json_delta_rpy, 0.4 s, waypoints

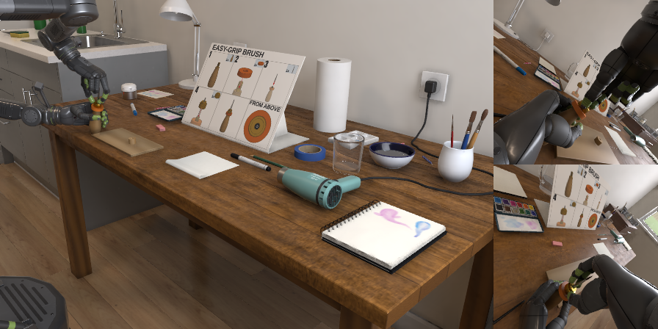R 466 -24 116, 0 -2 -100, 59 -81 2, 13, tips 14 33 124, 24 62 125, 6 61 124, -10 43 56, -22 42 51. L 462 -40 63, 18 -98 -12, -98 -16 -13, 3, tips 16 -41 121, 21 -61 123, 4 -57 122, -12 -64 121, -28 -66 109. Base. Camera -193 -1395 476, 64 67 -37, 72 -69 0

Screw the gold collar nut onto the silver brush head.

{"right": {"position": {"x": -0.2, "y": 8.5, "z": 0.0}, "rotation": {"roll": 0.2, "pitch": 0.0, "yaw": 0.5}, "grip": 0.00, "thumb": {"thumb_x": 1.1, "thumb_y": 4.5, "thumb_z": -1.1}, "index": {"index_x": -0.3, "index_y": -4.4, "index_z": -1.1}, "middle": {"middle_x": 0.1, "middle_y": -0.8, "middle_z": 0.5}, "ring": {"ring_x": 0.2, "ring_y": -0.1, "ring_z": -0.2}, "little": {"little_x": 0.5, "little_y": -0.3, "little_z": 0.3}}, "left": {"position": {"x": -0.1, "y": 2.8, "z": 0.0}, "rotation": {"roll": -0.5, "pitch": 0.6, "yaw": 0.0}, "grip": 0.04, "thumb": {"thumb_x": 0.1, "thumb_y": 0.3, "thumb_z": 0.1}, "index": {"index_x": 0.0, "index_y": 1.0, "index_z": -0.2}, "middle": {"middle_x": 0.0, "middle_y": -0.2, "middle_z": 0.0}, "ring": {"ring_x": 0.0, "ring_y": 1.5, "ring_z": 0.0}, "little": {"little_x": 0.0, "little_y": 0.6, "little_z": 0.0}}, "base": {"forward": -0.1, "left": 0.3, "turn_left": 0.0}}
